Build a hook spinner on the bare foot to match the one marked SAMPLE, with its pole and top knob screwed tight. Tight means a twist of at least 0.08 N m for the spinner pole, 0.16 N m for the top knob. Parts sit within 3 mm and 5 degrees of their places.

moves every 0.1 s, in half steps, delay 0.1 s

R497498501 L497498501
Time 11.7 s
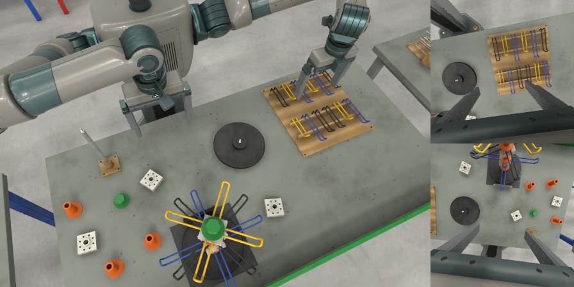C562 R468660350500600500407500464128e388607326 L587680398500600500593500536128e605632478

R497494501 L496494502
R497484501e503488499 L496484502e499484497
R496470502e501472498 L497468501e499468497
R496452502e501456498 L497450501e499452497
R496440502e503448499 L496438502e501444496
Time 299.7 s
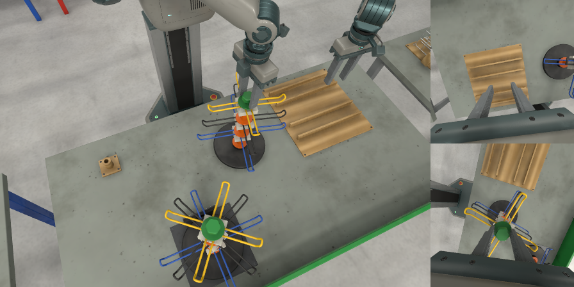C562 R527665376499600500568501427045e452559386 L606681409500600500406499465050e633619490

R497498500500362500500
R499498502500362500500
R499498502500364500500
R497498500500362500500
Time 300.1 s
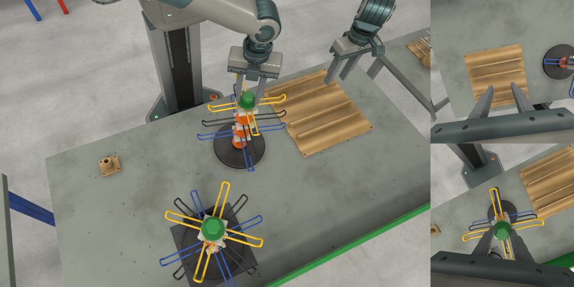C562 R527665376500600500600500502045e447568377 L606681409500600500406499465050e633619490

R497498500500362500500
R497498500500362500500
R497500500500362500500
R496500502500362500500e494550471
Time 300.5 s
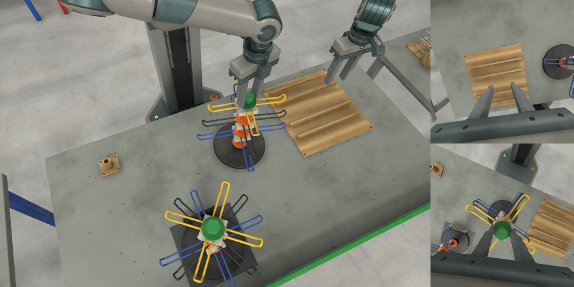C562 R527665376500600499566501575045e445577370 L606681409500600500406499465050e633619490

R496500502500362500500
R496498502500362500500
R497498500500362500500e500544480
R497498500502362501500
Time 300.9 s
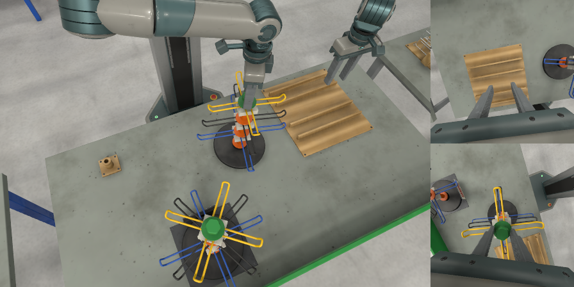C562 R527665376500600499489501599045e443584366 L606681409500600500406499465050e633619490

R497500500502362501500
R499498502500362500500e502540484
R496500502500362500500
R496498502500362500500
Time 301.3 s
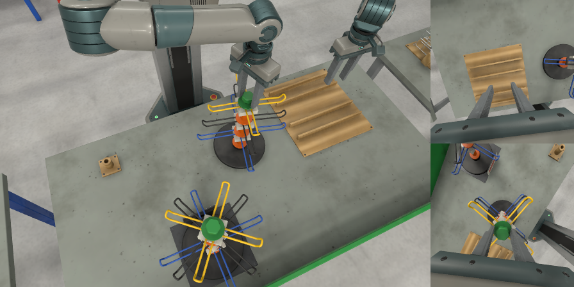C562 R528665376500600500419500559045e443591363 L606681409500600500406499465050e633619490

R496500502500362500500e504536488
R497498500500362500500
R497498500500368500500
R498498503500398500500
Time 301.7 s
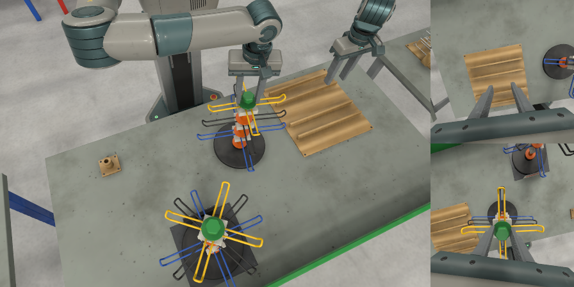C562 R527665376500600500402500480045e443597361 L606681409500600500406499465050e633619490

R496498502500436500494
R498498503500482500500
R497500500500522500494
R497498500500568500500e501482506
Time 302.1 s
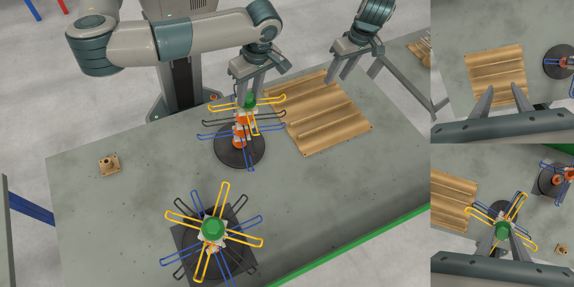C562 R527665376500600500415500448034e443598360 L606681409500600500406499465050e633619490

R497498500500604500494
R499498502500628500500
R497500500500636500494
R497500500500638500500e503468512
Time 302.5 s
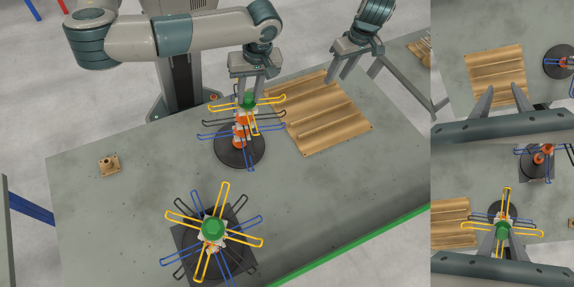C562 R527665376500600500400500506034e443594362 L606681409500600500406499465050e633619490

R497500500500638500500
R497500500500638500500
R496500502500640500500
R496500502500640500500e507464517
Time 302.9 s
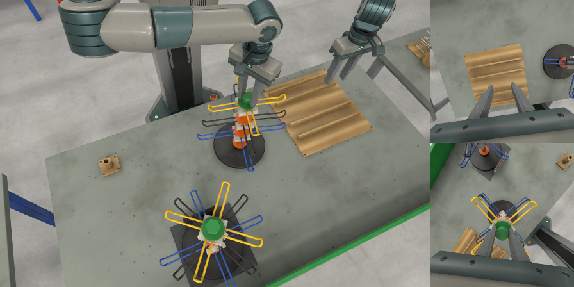C562 R527665376500600500438500578033e443588364 L606681409500600500406499465050e633619490

R497498500500638500500
R497500500500638500500
R497500500500638500500
R496500502500638500500e514458525
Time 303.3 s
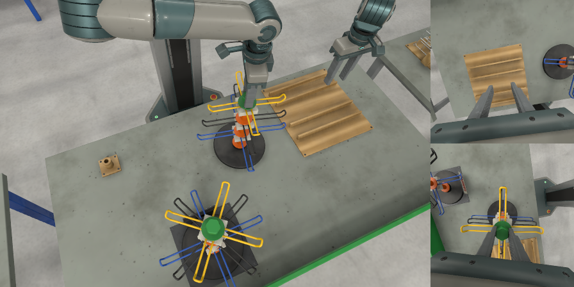C562 R527665376500600500516500599033e444581368 L606681409500600500406500465050e633619490

R498500503500638500500
R498500503500640500500
R497500500500640500500
R497500500500638500500
